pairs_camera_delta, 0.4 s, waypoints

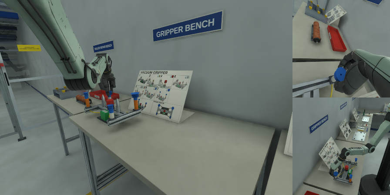R -267 -34 1023, 7 96 26, -4 -26 96, 42, tips 19 24 148, 31 86 149, 8 86 150, -13 52 67. Base. Camera 1193, -7 -96 -26

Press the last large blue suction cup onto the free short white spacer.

position x=-2 y=-41 z=-25 rotation rx=-0.1 ry=-0.4 rz=+0.2 grip=+20 thumb thumb_x=+0 thumb_y=-8 thumb_z=+0 index index_x=+0 index_y=+11 index_z=+1 middle middle_x=+0 middle_y=+11 middle_z=+0 ring ring_x=+0 ring_y=-3 ring_z=+10
